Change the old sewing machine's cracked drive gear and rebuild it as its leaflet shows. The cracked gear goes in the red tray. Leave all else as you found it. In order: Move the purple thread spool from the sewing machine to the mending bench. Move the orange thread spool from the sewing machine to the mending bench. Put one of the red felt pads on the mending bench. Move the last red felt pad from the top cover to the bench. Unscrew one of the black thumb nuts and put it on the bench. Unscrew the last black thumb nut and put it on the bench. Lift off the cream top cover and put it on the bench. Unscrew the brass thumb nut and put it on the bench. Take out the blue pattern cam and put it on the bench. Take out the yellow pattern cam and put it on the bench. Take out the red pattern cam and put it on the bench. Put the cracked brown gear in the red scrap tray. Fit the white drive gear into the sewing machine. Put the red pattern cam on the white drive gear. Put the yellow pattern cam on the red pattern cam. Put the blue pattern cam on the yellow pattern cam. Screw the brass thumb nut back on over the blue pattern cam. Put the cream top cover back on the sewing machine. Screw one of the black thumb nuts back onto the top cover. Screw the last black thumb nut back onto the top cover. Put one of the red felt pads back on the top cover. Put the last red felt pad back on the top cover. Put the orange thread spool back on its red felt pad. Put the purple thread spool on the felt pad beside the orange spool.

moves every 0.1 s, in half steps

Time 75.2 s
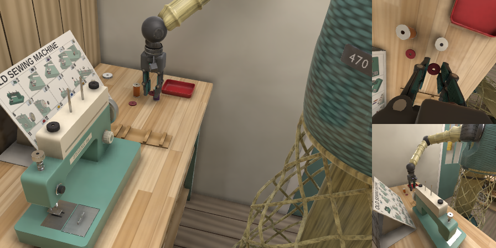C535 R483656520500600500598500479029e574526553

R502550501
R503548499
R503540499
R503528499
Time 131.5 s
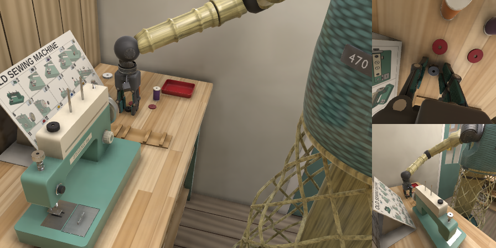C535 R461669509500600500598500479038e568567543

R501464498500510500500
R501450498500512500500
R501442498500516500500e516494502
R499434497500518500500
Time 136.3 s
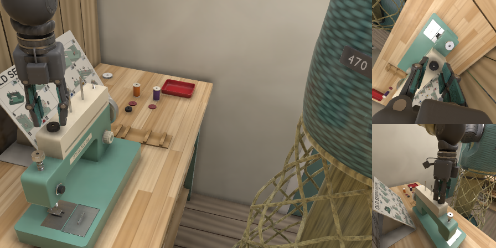C535 R439601393500600500402500481037e468489497

hold
R501498498500500500500
hold
R500500500
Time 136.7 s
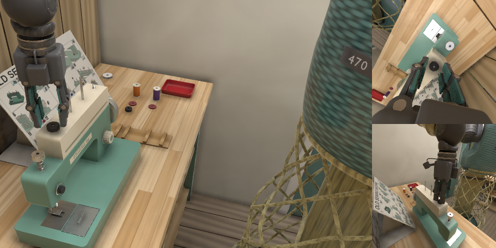C535 R439601393500600500402500481037e467489497

R500506500
R500510500
R500512500
R500512500
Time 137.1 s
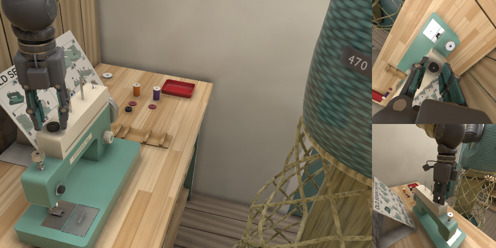C535 R439603393500600500402500481037e467490496

R500514500
R500514500
R499514502
R499512502
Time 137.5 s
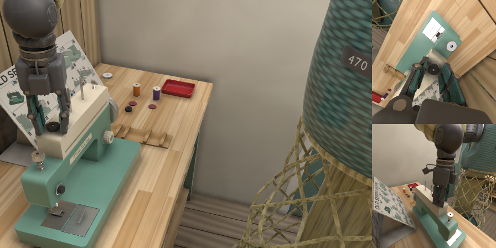C535 R438607394500600500402500481037e466491495

hold
hold
R501498498500500500475
hold
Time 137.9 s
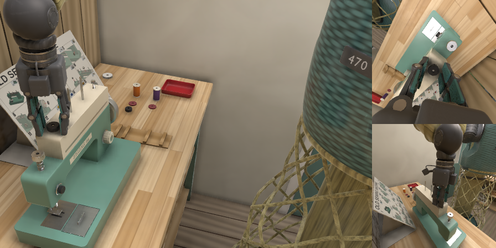C535 R438607394500600500402500481030e466491495

hold
hold
hold
hold
R500500500500458500500
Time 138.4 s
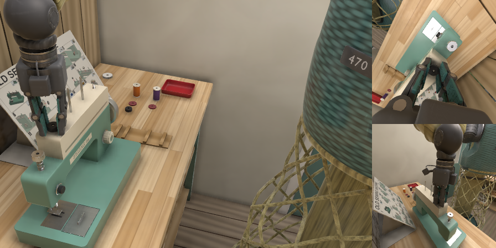C535 R439607394500600500403500477024e466491495

R501500498500416500500
R501500498500402500500
R501500498500402500500
R501498498500402500500e500504504
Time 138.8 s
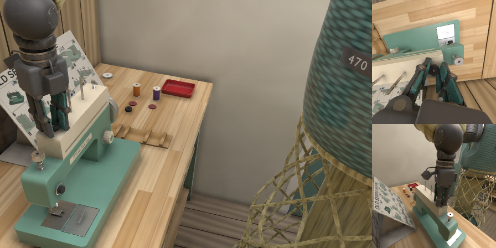C535 R438607394500600500444500417024e466490494

R501498498500402500500
R502498501498402499500
R502498501498402499500
R502498501500404500500
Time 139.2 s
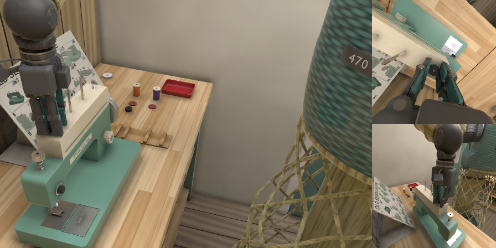C535 R438607393500600500516500401024e466490495

R502500501500402500500
R502500501500402500500
R502498501500402500500e500504504
R502498501500402500500
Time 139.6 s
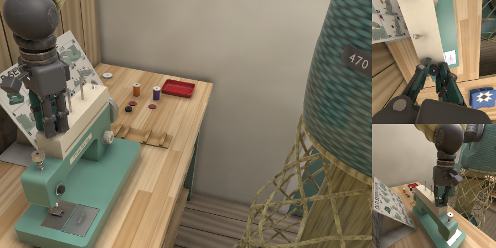C535 R439607393500600500580500439024e466490494

R501498503500402500500
R501500503500402500500
R501500503500402500500
R500500504500402500500
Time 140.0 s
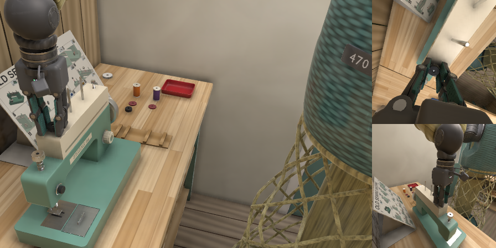C535 R439607393500600499599500510024e466489494

R499500504500402500500e501502503
R499500504502402501500
R499500502502404501500
R499498502502402501500
